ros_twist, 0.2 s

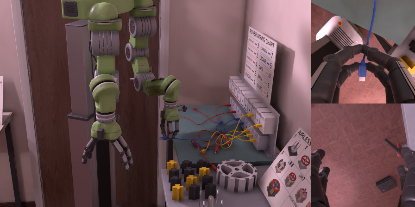R 297 -618 265, 0 0 -100, 100 7 0, 126, tips 18 -74 147, 18 74 147, -18 74 147, -18 -74 147. L 316 -31 93, 0 0 -100, 76 -65 0, 0, tips 18 2 147, 18 -6 148, -18 -13 147, -18 12 147. Base. Camera 847 -1629 918, -33 87 -37, 93 36 1

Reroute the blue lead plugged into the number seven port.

right_twist: {linear: {x: 0.000, y: 0.000, z: 0.000}, angular: {x: 0.00, y: 0.00, z: 0.00}}
right_gripper: {position: 0.126}
right_thumb: {thumb_x: 0.000, thumb_y: 0.000, thumb_z: 0.000}
right_index: {index_x: 0.000, index_y: 0.000, index_z: 0.000}
right_middle: {middle_x: 0.000, middle_y: 0.000, middle_z: 0.000}
right_ring: {ring_x: 0.000, ring_y: 0.000, ring_z: 0.000}
left_twist: {linear: {x: -0.015, y: -0.015, z: -0.002}, angular: {x: 0.01, y: 0.04, z: -0.03}}
left_gripper: {position: 0.000}
left_thumb: {thumb_x: 0.000, thumb_y: 0.000, thumb_z: 0.000}
left_index: {index_x: 0.000, index_y: 0.000, index_z: 0.000}
left_middle: {middle_x: 0.000, middle_y: 0.000, middle_z: 0.000}
left_ring: {ring_x: 0.000, ring_y: 0.000, ring_z: 0.000}
cmd_vel: {linear: {x: 0.000, y: 0.000}, angular: {z: 0.00}}
